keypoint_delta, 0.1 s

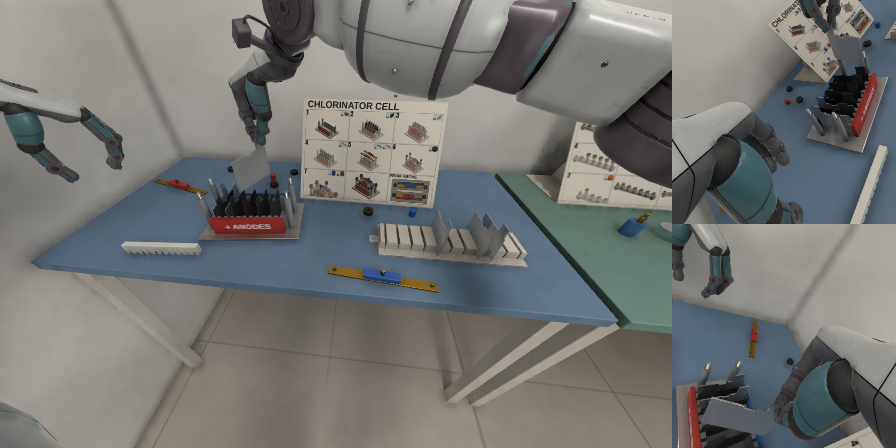R -173 173 504, -12 99 4, -74 -12 66, 0, tips 21 50 152, 25 65 155, 9 56 78. L -507 210 431, 0 100 0, -60 0 -80, 50, tips 22 -23 153, 30 -93 154, 6 -93 154. Camera 416, 0 65 76, 100 0 0

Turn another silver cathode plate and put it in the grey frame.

R480501511497500498493500493t507530487i506469484m500500500 L500500500497501497503500504t500500500i500501500m500500500
